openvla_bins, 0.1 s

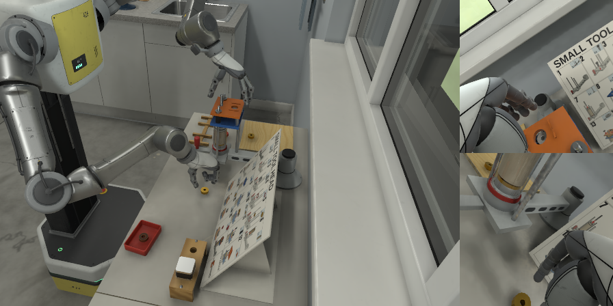R -85 99 1118, -6 79 61, 94 -16 29, 27, tips 14 20 134, 16 81 135, 7 47 80, -11 43 71. L -5 -179 1074, -12 83 55, -98 -19 8, 104, tips 9 10 133, 25 -113 135, 7 -113 135, -11 -113 131. Base. Camera 816, 5 -79 -61

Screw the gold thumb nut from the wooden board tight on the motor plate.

128 128 128 128 128 128 67 128 128 128 128 128 128 128 128 128 128 128 128 128 122 124 128 128 128 254 128 128 128 128 128 128 128 128 128 128 128 128 128 128 128
